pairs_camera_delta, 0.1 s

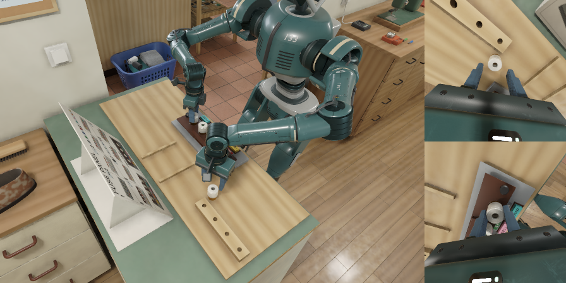R -74 -103 1186, -5 69 73, 29 -68 67, 35. L 4 130 943, -5 68 73, -86 -40 31, 51. Base. Camera 873, 5 -69 -73

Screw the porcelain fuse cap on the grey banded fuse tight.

R: position x=+0 y=+1 z=+1 rotation rx=-1.4 ry=+18.5 rz=+19.6 grip=-5 | L: position x=+0 y=+0 z=+0 | base forward=+0 left=+0 turn_left=+0.0
